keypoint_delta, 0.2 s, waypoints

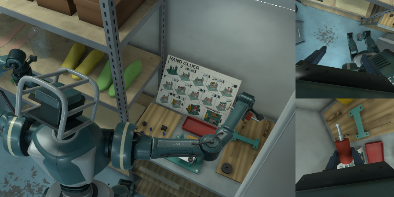R 454 1233 867, 23 92 31, -54 39 -75, 39. L -514 989 813, 0 100 0, 88 0 -47, 110. Base. Camera 1421, -2 79 62, 100 2 0

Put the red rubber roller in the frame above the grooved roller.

R472493493484512485495499496 L499500500 B500500500
